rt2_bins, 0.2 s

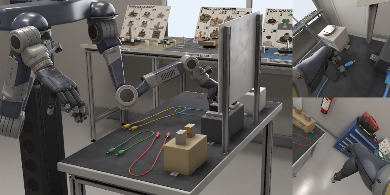R 397 -439 1098, 0 0 -100, 100 0 0, 96, tips 15 -12 123, 21 106 124, 4 106 125, -13 107 122, -28 104 102. L 524 414 887, 22 -14 -97, -55 -84 0, 11, tips 17 -29 106, 18 -66 107, 6 -43 74, -10 -40 66, -21 -39 60. Base. Camera 1256 -1455 1519, -49 83 -28, 87 50 -3

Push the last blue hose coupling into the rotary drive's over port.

0 128 128 128 128 128 128 0 128 128 128 128 128 128 128 128 128 128 128 128 128 128 128 136 122 115 128 128 127 226 128 128 128 128 128 128 128 128 128 128 128 128 128 128 128 128 128 128
